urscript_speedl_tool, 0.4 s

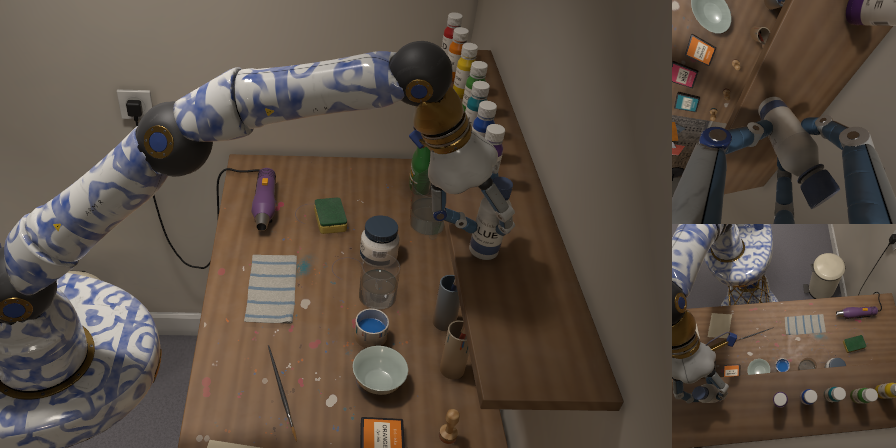R 233 620 732, 48 88 2, 88 -48 4, 38, tips 0 -23 145, 25 16 146, -23 14 146. Camera 1865, 3 66 75, 100 -4 0

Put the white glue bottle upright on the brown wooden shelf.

speedl(in_tool([0.000, 0.000, 0.000, 0.00, 0.00, 0.00]), a=5)
rq_move(188)
set_thumb([0.000, -0.015, 0.005])
set_index([0.067, 0.018, 0.028])
set_middle([-0.062, 0.015, 0.027])
